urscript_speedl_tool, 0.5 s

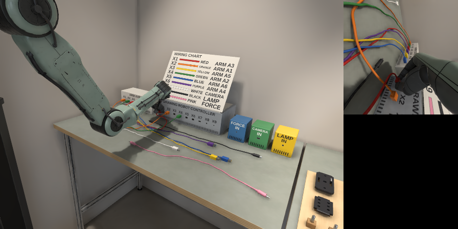R -49 432 1199, 40 72 57, -80 -4 60, 1, tips 19 42 149, 21 71 151, 8 54 75, -13 51 67. Base. Camera 493, 2 36 93, 100 -4 0

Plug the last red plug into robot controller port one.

speedl(in_tool([-0.007, -0.002, 0.006, -0.01, 0.00, -0.01]), a=5)
rq_move(255)
set_thumb([0.000, 0.000, 0.000])
set_index([0.000, 0.000, 0.000])
set_middle([0.000, 0.000, 0.000])
set_ring([0.000, 0.000, 0.000])
set_base([0.000, 0.000, 0.000])
